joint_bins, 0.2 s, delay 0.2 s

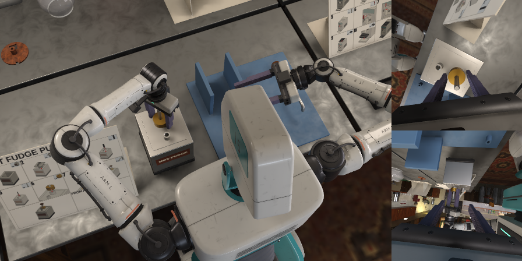R joints 87 94 -96 125 -22 45 -83, 371 -173 272, 22 93 -29, -97 23 0, 75. L joints 113 22 -110 96 -69 78 9, 451 75 186, 0 0 -100, 86 51 0, 61. Torso joints 354. Base. Camera -189 240 1460, 39 -18 -90, -42 -91 -1

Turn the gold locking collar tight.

128 128 128 128 128 128 128 150 134 126 120 128 133 123 203 121 128 128 128 128
